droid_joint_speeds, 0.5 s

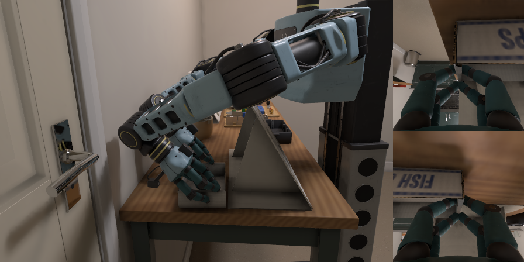R joints 70 -8 -92 50 -71 97 -29, 359 77 40, -63 3 -77, -5 -100 0, 2, tips 18 -8 129, 19 10 130, -19 5 130, -19 -5 129. L joints 78 40 -105 80 -71 107 -59, 358 258 43, -73 12 -68, -16 -99 0, 0, tips 19 10 127, 19 -6 130, -19 -4 130, -19 5 130. Torso joints 704. Base. Camera 390 858 359, -1 -96 -27, -100 2 -4

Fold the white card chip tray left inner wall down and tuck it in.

[0.00, 0.00, 0.00, 0.00, 0.00, 0.00, 0.00, 1.00, 0.000, 0.000, 0.000, 0.000, 0.000, 0.000, 0.000, 0.000, 0.000, 0.000, 0.000, 0.000, -0.01, -0.03, -0.01, -0.02, -0.02, 0.00, -0.02, 1.00, 0.000, 0.018, 0.013, 0.000, -0.018, 0.030, 0.000, -0.018, 0.028, 0.000, 0.017, 0.027, 0.000, 0.000, 0.000, 0.000]
